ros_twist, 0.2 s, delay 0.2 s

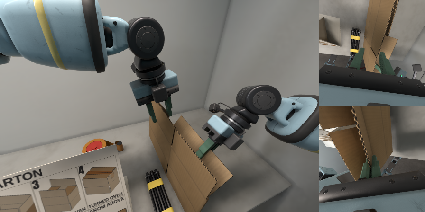R 398 -116 1044, -23 58 -78, 29 -73 -62, 3. L 478 -7 1133, 7 -19 -98, 34 -92 20, 40. Base. Head 0 34. Camera 187 0 1363, 83 0 -56, 0 -100 0

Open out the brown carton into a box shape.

right_twist: {linear: {x: 0.000, y: 0.000, z: 0.000}, angular: {x: 0.00, y: 0.00, z: 0.00}}
right_gripper: {position: 0.000}
left_twist: {linear: {x: 0.000, y: 0.000, z: 0.000}, angular: {x: 0.00, y: 0.00, z: 0.00}}
left_gripper: {position: 0.040}
cmd_vel: {linear: {x: 0.000, y: 0.000}, angular: {z: 0.00}}
head: {pan: 0.00, tilt: 0.00}
